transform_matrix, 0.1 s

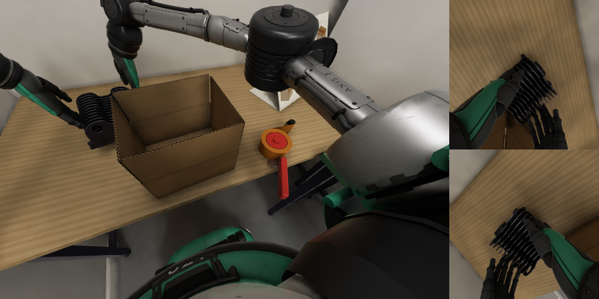R 624 129 973, -12 89 -44, 28 -40 -88, 33, tips 56 104 75, 25 146 93, 8 157 95, -18 147 94, -41 121 86. L 616 159 972, 30 -85 -43, -7 -47 88, 34, tips 55 -104 74, 25 -146 92, 7 -158 95, -19 -147 93, -41 -119 89. Base. Camera 136 -30 1264, 50 -26 -83, -38 -92 6
right matrix: 0.954 0.276 -0.118 0.624 0.224 -0.396 0.891 0.129 0.199 -0.876 -0.439 0.973; gripper: 0.033; thumb: 0.056 0.104 0.075; index: 0.025 0.146 0.093; middle: 0.008 0.157 0.095; ring: -0.018 0.147 0.094; little: -0.041 0.121 0.086
left matrix: 0.952 -0.070 0.297 0.616 0.231 -0.471 -0.852 0.159 0.199 0.880 -0.432 0.972; gripper: 0.034; thumb: 0.055 -0.104 0.074; index: 0.025 -0.146 0.092; middle: 0.007 -0.158 0.095; ring: -0.019 -0.147 0.093; little: -0.041 -0.119 0.089
base: 0.000 0.000 0.000

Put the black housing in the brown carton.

right matrix: 0.951 0.280 -0.129 0.618 0.227 -0.353 0.907 0.138 0.209 -0.893 -0.400 1.015; gripper: 0.018; thumb: 0.055 0.104 0.075; index: 0.028 0.139 0.100; middle: 0.006 0.151 0.104; ring: -0.017 0.141 0.102; little: -0.039 0.122 0.086
left matrix: 0.951 -0.092 0.295 0.616 0.227 -0.438 -0.870 0.149 0.209 0.894 -0.396 1.014; gripper: 0.018; thumb: 0.056 -0.104 0.074; index: 0.029 -0.139 0.100; middle: 0.000 -0.143 0.112; ring: -0.016 -0.141 0.101; little: -0.037 -0.120 0.088
